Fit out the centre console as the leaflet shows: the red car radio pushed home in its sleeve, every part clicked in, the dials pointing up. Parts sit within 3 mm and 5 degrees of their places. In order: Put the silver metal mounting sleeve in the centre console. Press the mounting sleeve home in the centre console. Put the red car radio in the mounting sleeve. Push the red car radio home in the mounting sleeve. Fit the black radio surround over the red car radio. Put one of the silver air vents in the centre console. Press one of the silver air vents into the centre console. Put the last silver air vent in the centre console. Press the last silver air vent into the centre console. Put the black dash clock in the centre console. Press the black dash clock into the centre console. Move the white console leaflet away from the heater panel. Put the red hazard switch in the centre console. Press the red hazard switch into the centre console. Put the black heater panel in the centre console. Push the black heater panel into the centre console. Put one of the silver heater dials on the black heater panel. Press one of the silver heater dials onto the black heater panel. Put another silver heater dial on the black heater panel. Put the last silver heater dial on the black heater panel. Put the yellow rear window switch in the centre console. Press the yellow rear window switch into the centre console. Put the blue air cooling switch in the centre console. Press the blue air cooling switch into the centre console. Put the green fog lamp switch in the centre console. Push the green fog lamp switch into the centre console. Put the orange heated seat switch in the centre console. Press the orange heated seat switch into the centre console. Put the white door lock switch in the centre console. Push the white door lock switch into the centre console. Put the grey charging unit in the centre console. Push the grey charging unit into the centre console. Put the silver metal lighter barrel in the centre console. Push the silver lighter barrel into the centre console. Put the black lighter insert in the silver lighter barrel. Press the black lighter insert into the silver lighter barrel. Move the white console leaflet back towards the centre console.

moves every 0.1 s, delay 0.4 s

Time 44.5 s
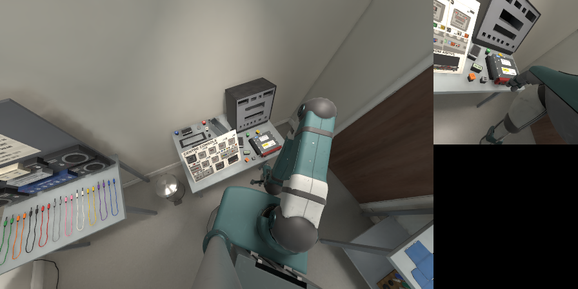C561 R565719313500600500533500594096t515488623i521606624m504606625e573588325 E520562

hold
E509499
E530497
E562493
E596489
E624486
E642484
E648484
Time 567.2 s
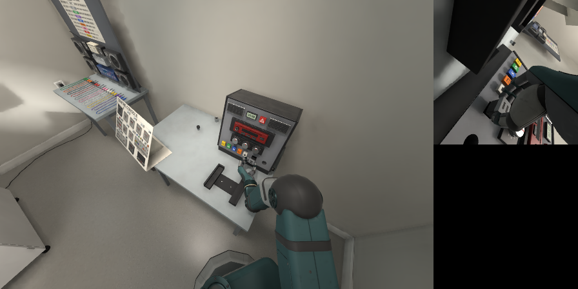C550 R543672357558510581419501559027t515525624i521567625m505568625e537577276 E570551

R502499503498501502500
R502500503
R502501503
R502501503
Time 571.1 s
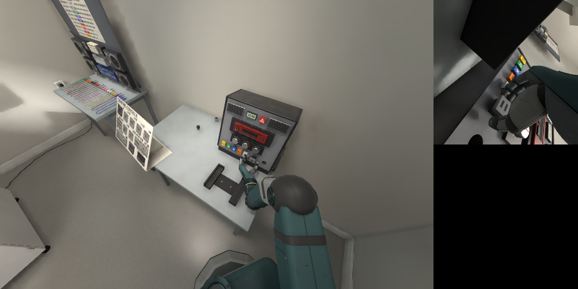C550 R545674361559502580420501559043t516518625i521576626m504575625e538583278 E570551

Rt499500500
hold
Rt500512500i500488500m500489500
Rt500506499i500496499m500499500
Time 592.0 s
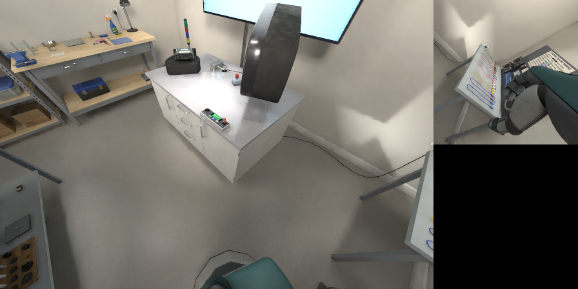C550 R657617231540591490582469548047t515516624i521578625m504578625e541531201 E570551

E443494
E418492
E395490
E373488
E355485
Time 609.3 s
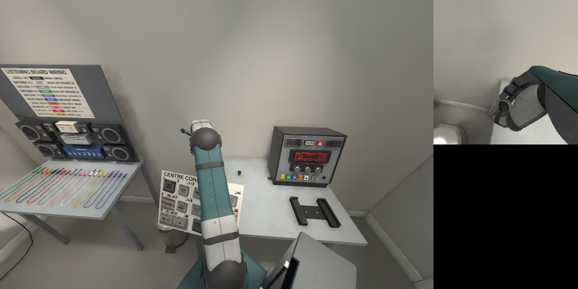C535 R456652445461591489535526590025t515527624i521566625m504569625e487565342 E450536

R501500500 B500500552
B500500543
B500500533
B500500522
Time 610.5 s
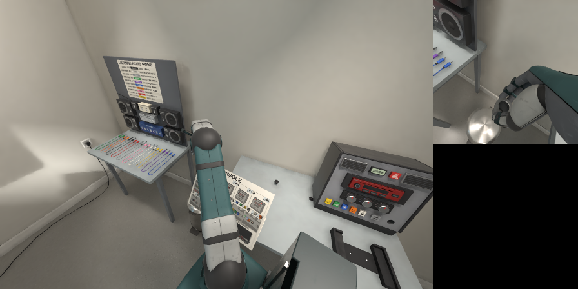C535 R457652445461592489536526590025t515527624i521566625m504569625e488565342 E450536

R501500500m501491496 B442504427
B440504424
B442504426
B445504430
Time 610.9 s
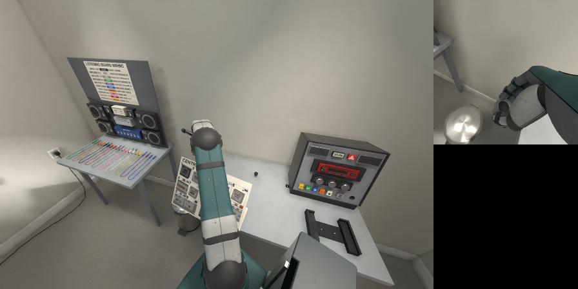C535 R457652445461592489536526590025t515527624i521566625m504569625e488565342 E450536

B450503436
B457502446
R499500500 B465502457
R498500500 B476501469
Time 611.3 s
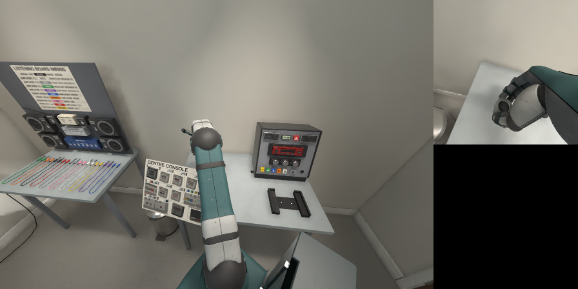C535 R457652445461591489536526590025t515527624i521566625m504568625e487565343 E450536

B487501484
R497501500
R498501500
Rt502519495
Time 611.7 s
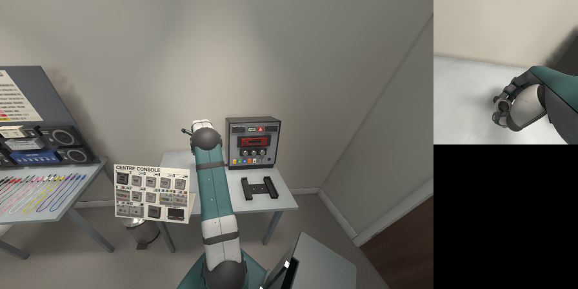C534 R457652445461591489536526590025t515527624i521566625m504568625e487565343 E450536

hold
hold
hold
R525498496504507502500
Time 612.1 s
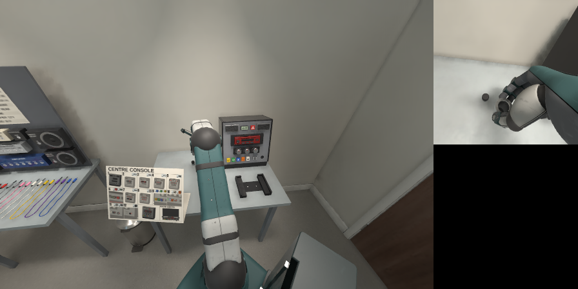C535 R457652445461591489536526590025t515527624i521566625m504568625e487565342 E450536

R550496491508513504500
R561498487510516506500
R559504487510517506500
R559511489510518506500
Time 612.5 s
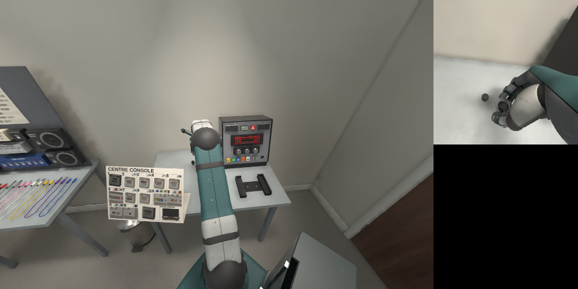C535 R457652445461591489536526590025t515527624i521566625m504568624e487565342 E450536

R559515490510518506500
R558517491510518506500
R557518491510518506500
R558520491511518506500
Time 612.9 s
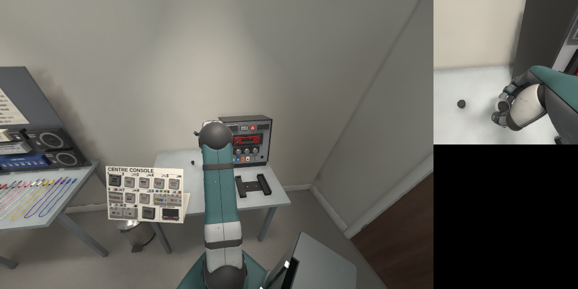C535 R478652441454588510553518583025t515527624i521566625m504568624e496556335 E450536

R558520490511518507500
R559518491512518507500
R560517491513518507500
R560515492514518507500
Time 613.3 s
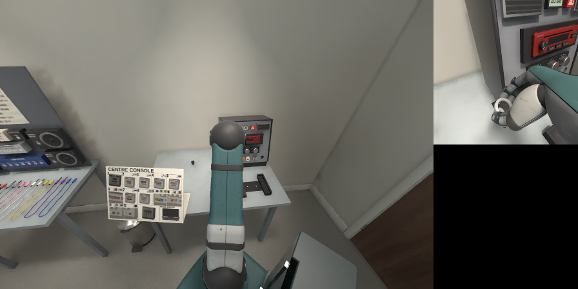C535 R502658438452580536572512569025t515527624i521566625m504568624e504555333 E450536

R560513493514518507500
R560510495516517506500
R560508498517516505500
R560508501518515505500m500492498
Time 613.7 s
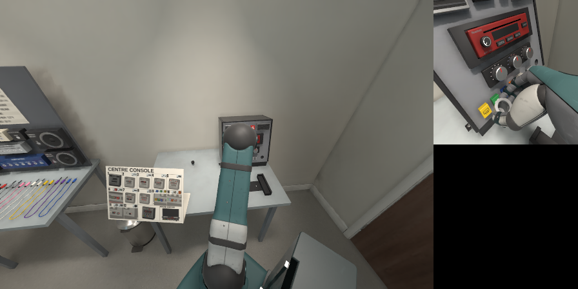C535 R526665436457567561586510550025t515527624i521566625m504568624e513559336 E450536

R560508504520514505500
R557509509522512504500
R552511513522510503500
R540513513518507502500
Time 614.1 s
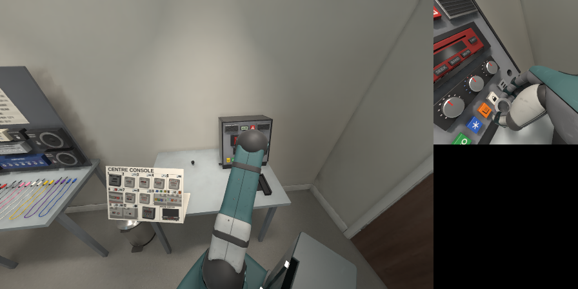C535 R551669434469547583595510529025t515527624i521566625m504568624e524567341 E450536

R529512511514504501500
R518510511510502500500
R510508511506501500500
R504505510503500500500
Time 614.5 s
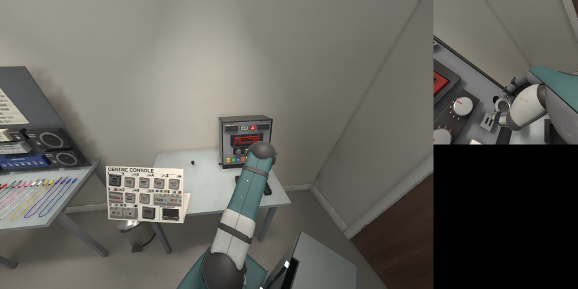C535 R574671439483518597598509515025t515527624i521566625m504568625e536584348 E450536

R501502508
R500501506
R500500504
R500500502500500500500
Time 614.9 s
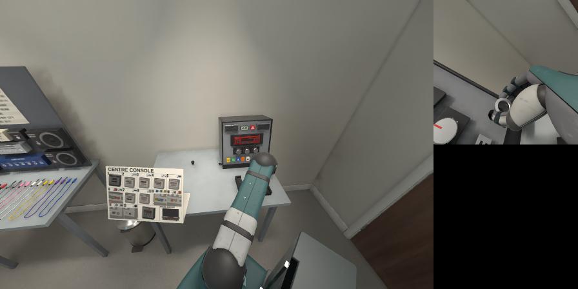C535 R583675444487502599599508513025t515527624i521566625m504568625e540597351 E450536

hold
hold
hold
hold
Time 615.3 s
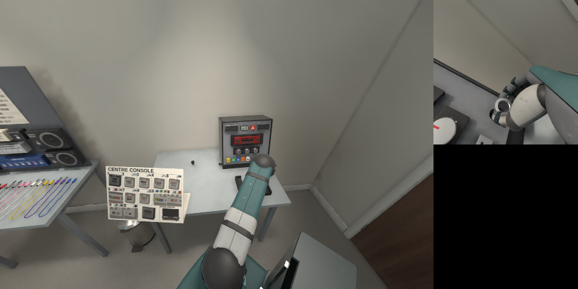C535 R583676447486501599599508514025t515527624i521566625m504568625e540600352 E450536

R500500504
R501501507499500499500
R501501507
R500501506
R500501505500500500500
R500501504
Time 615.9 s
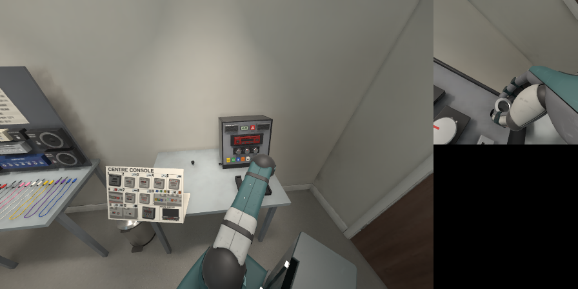C535 R583676448486502599599508514025t515527624i521566625m504568625e540600352 E450536

R499499503500500500500
R499498503
R499497503500500500500
R499498502
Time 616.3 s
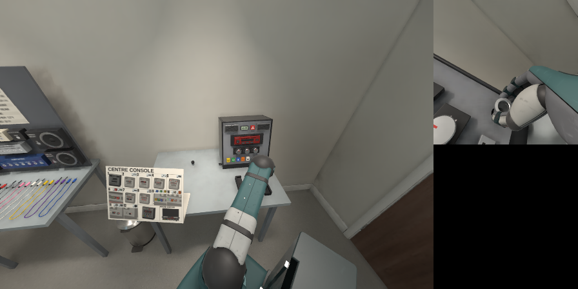C535 R583677450485502599599507515025t515527624i521566625m504568625e540602353 E450536

R500499502501500500500
R500501501503500500500
R499502501504500500500
R500503501504500501500
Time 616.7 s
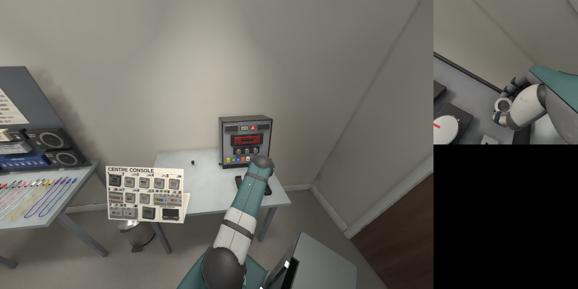C535 R583676452485502599599508515024t515527624i521566625m504566624e540602353 E450536

R500503502504500501500
R500503502503500500500
R500504505503500500500
R499505506t500519494m500496499
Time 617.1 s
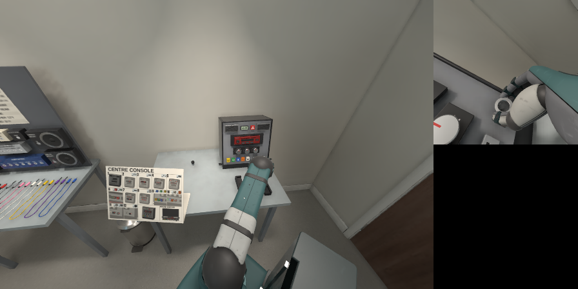C535 R583676452484498599599507516024t515527624i521566625m504566624e540604354 E450536

R499506508502499501500
R499507508502499501500
R499507506
Rt501510497i500493498m500496499
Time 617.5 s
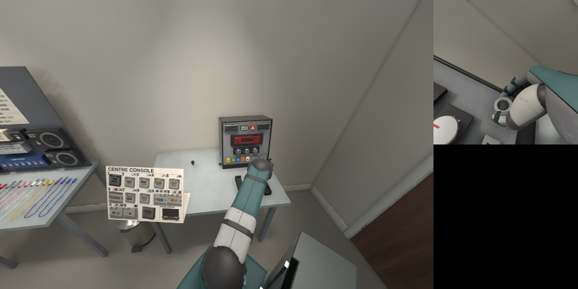C534 R583677453484493599598507516023t517527624i521566625m504565624e540607355 E450536

Rt501502500i500497500
Rt499484505i501508503m500503502
Rm500505503
R501499499t499487504m500506503
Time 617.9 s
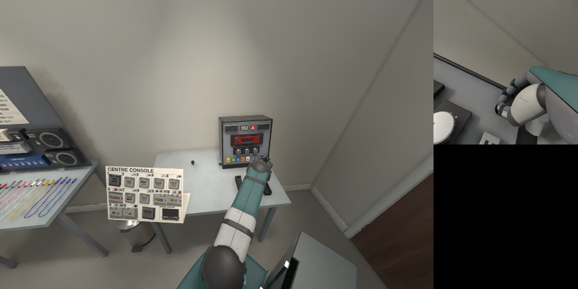C535 R583679455484491598598507517000t516544619i520556622m504561623e540611355 E450536

Ri500503501m500506503
R501500501
Rm500506502
Rm499506503
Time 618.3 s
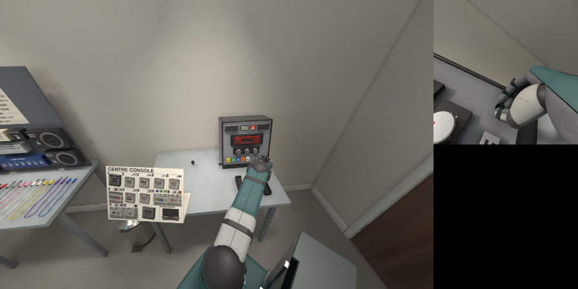C535 R583679455484491598598507517015t515532623i521563625m504561624e540611355 E450536

R499500502m499507503
hold
Rm500507503
R500501502m500507503
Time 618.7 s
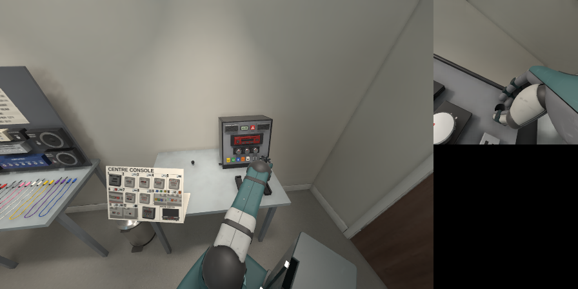C535 R583678455484491598598507517019t515529624i521564625m504562624e540611355 E450536

R500500500m500508503
R501499497
R501499494500501500500
R501498492
R501497492m500497499
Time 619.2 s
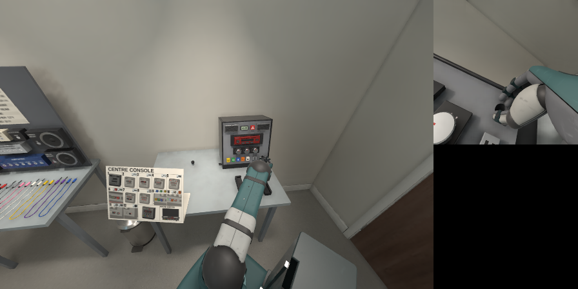C534 R583678455484491598598507517020t515529624i521564625m504563625e540611355 E450536

R501497491m500495498
R501497491500501500500m500495498
R501497491
R501498494
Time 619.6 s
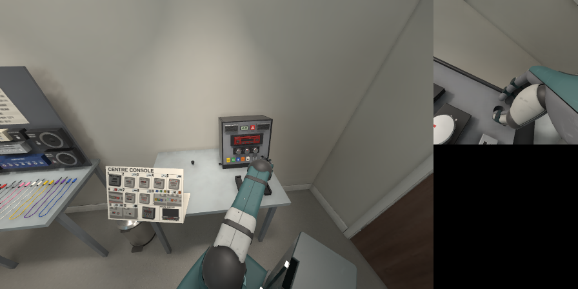C535 R583678452485491598598507516023t515529624i521564625m504570628e540609355 E450536

hold
R500500499
hold
hold
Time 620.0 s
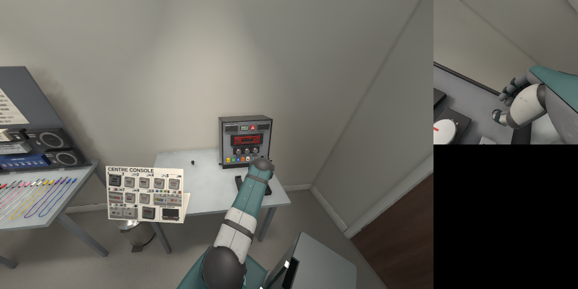C535 R584677448486491599599507515021t515529624i521564625m504565625e541606354 E450536

hold
R510478493492502499500t500494500i500506500m500506500
R520457485483504497500t500485500i500515500m500515500
R522448479479504494500
R517456479478502490500
R512465485477499487500
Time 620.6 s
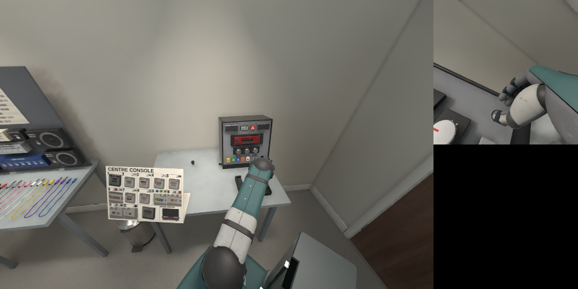C535 R584677448486491599599507515021t515529624i521564625m504565625e541606354 E450536

R509470490477497485500i500501500
R505474497476495485500
R502476502476493486500
R502475503475491488500
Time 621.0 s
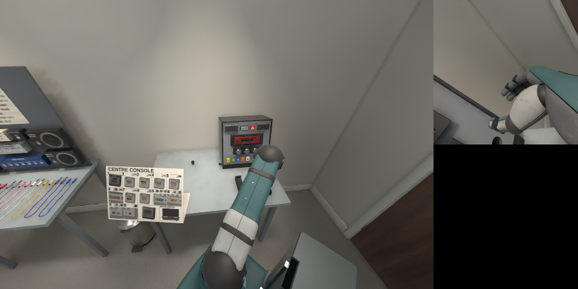C535 R592660441491519598600502509048t515515625i521579626m504579626e541580343 E450536

R502472502475490489500
R506467501476489488500
R510466499478489488500
R508478498486493493500
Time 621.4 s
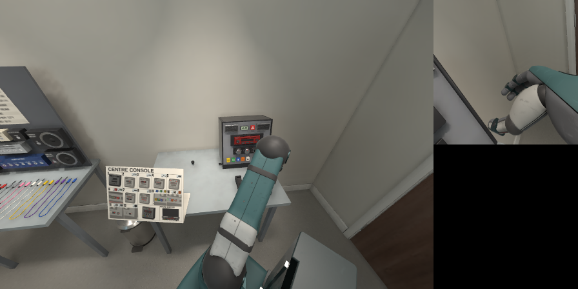C535 R595649438492553585597485518051t515514624i521579626m504580625e537567334 E450536

hold
hold
hold
R500500500
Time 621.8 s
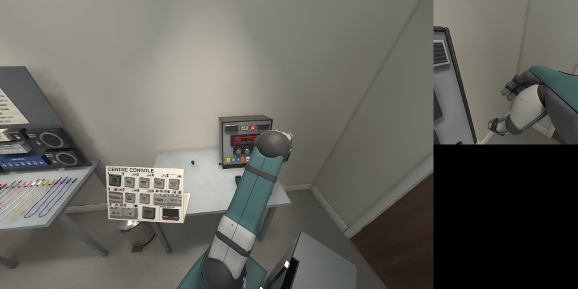C535 R597638437493580560590478539051t515514624i521580626m504580625e534560329 E450536

hold
R501500500 B498500503
B492500511
B484500523
R500500499 B475499539
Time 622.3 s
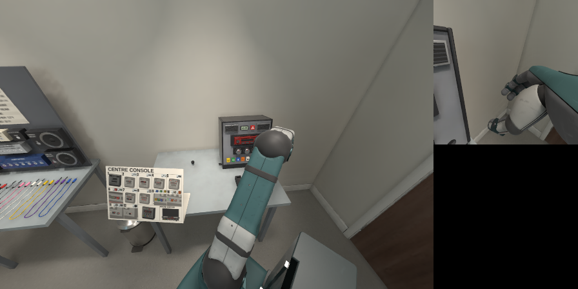C535 R598636437493582556588479542051t515514624i521580626m504580625e533559328 E450536

R499500500 B467498554
B459497566
R500499500 B453496574
B447494580
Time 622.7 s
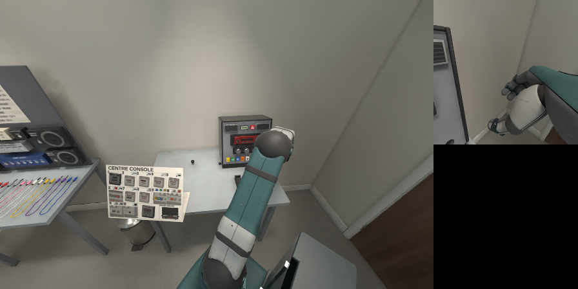C535 R598636437494582556588479541051t515514624i521580626m504580625e534560328 E450536

R499500500 B443494584
B439493586
B437492586
B436492586
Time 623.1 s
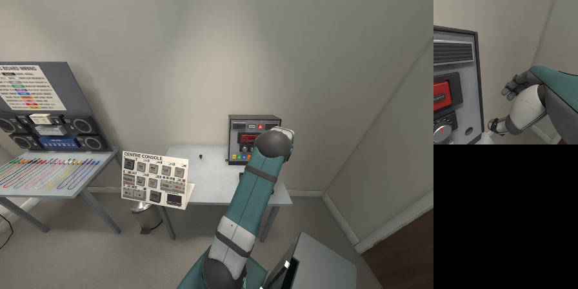C535 R598636437493582556588479542051t515514624i521580626m504580625e534560328 E450536

B437493581
B438493577
B441494572
B446494565
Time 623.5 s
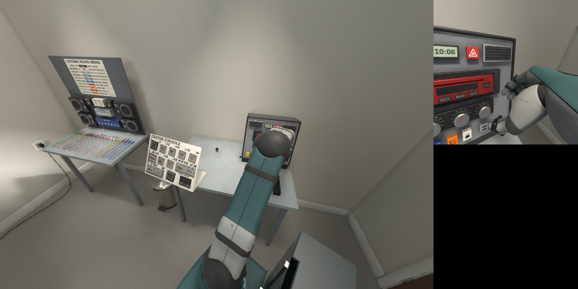C535 R597636437493582557588479542051t515514624i521580626m504580625e533559328 E450536

B452495558
R500500501 B458496549
R501500500 B465496539
B473497530
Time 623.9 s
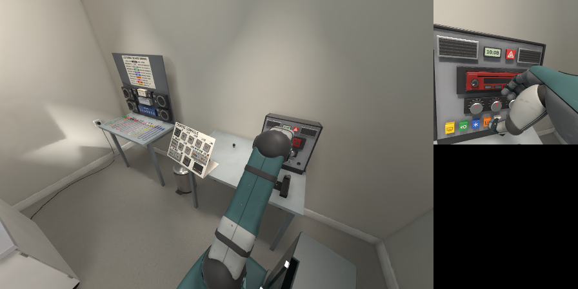C534 R597636437493582557588479542051t515514624i521580626m504580625e533559329 E450536

B482497518
R501500500 B491498506
hold
R500500500
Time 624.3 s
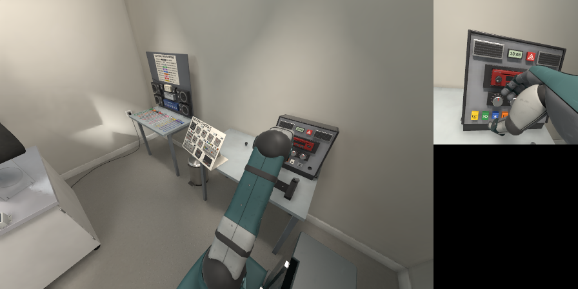C534 R598636437493582557588479542051t515514624i521580626m504580625e533559329 E450536

hold
hold
hold
hold
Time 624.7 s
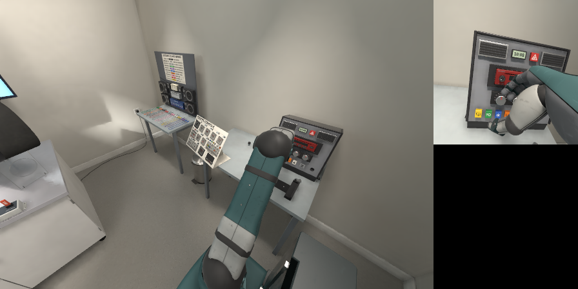C535 R598636437494582557589479541051t515514624i521580626m504580625e533559328 E450536

hold
hold
hold
R507514499492494493500 B500500500
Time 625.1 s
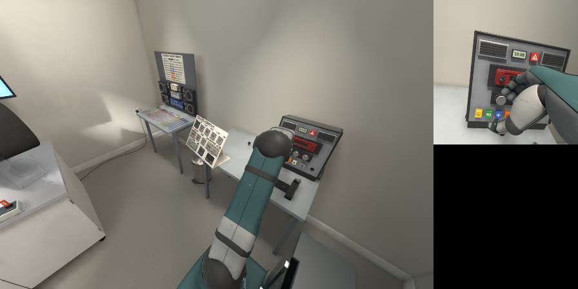C535 R598636437493582556588479541051t515514624i521580626m504580625e534559328 E450536

R515528498484488486500
R520536497481485483500
R519536494481485483500
R518534492481484484500
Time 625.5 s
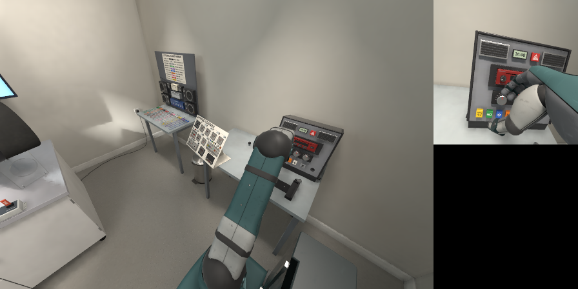C535 R598636437493582556588479541051t515514624i521580626m504580625e534559328 E450536

R518534491481484485500
R519534490481483485500
R519534489481482485500
R519534488482482486500
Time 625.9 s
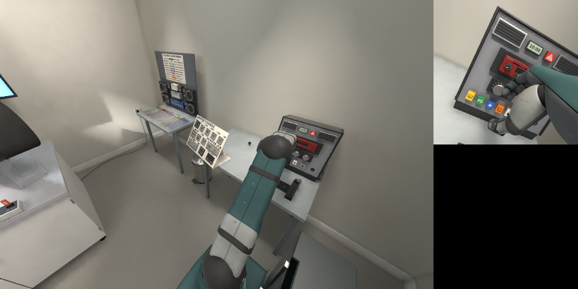C535 R605650435505594534573474564051t515514624i521580626m504580625e539567333 E450536

R519535487482481486500
R518534487482481487500
R517532486482481488500
R515527488485483490500
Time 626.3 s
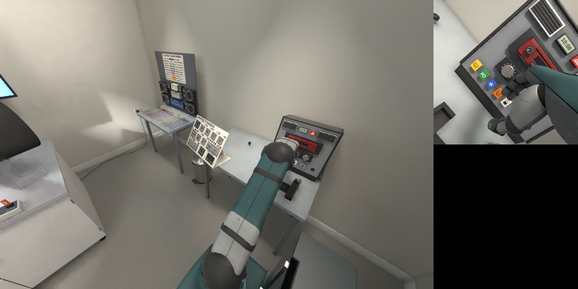C535 R614664430521597509549482585051t515514624i521580626m504580625e545576337 E450536

R512521490488486492500
R508515493491490494500
R507511495494492496500
R505509496496495497500
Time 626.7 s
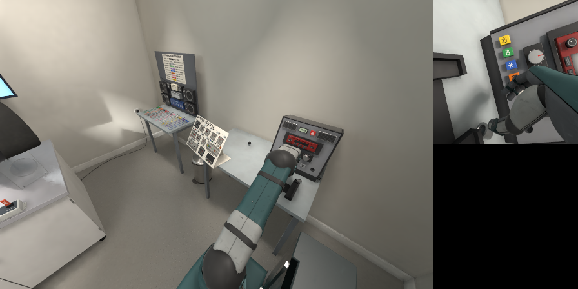C535 R622679424539592492521500598051t515514624i521580626m504580625e550586340 E450536

R503506497497496498500
R502504498498497499500
R501502498499498499500
R501501499
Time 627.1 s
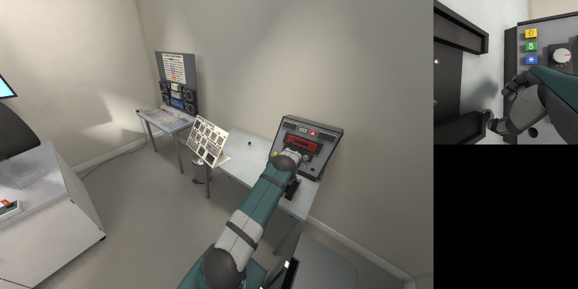C535 R627686420549586486505513599051t515514624i521580626m504580625e553592341 E450536

R500500500500500500500
hold
hold
hold
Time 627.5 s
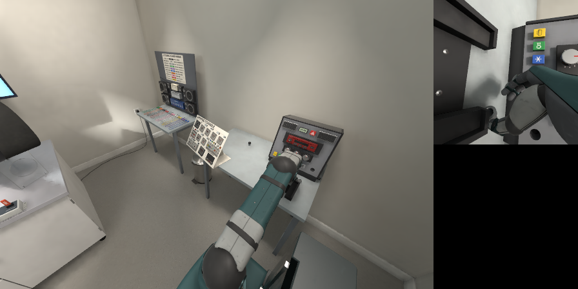C535 R628688419552584486501516599051t515514624i521580626m504580625e553593341 E450536

hold
R500500499
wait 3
R503504499
R506509498501501499500
R507512497
R507512497502501499500
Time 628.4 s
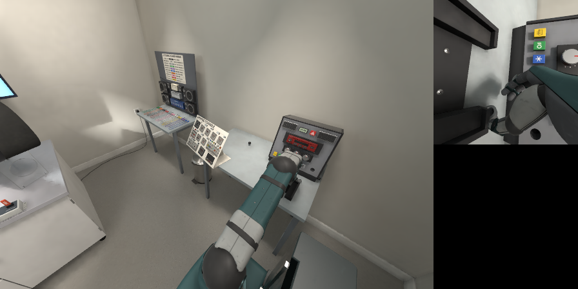C535 R628688419552584486501516599051t515514624i521580626m504580625e553593341 E450536

R507511497501501499500
R507511497
R507514498
R506516499500501500500t498497501
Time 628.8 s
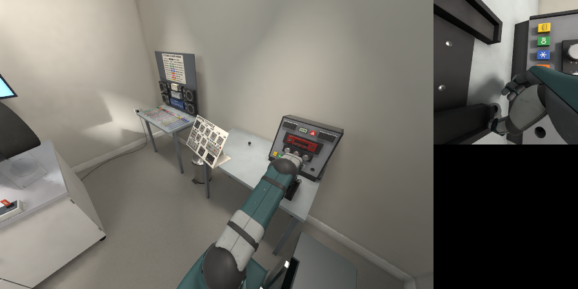C535 R630692418553584486502515599051t515514624i521580626m504580625e555595341 E450536

R505518500t496495501
R504519501t494493502
R504520502t492490502
R503521503t490488502
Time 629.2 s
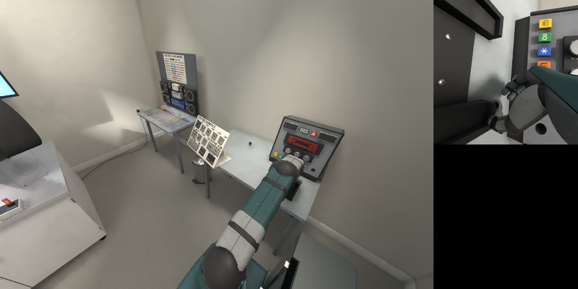C534 R634692417553583486503515599046t519518623i521580626m504580625e557597341 E450536

R503522504t487485502
R502523504t485483502
Rt483481502
Rt482479502
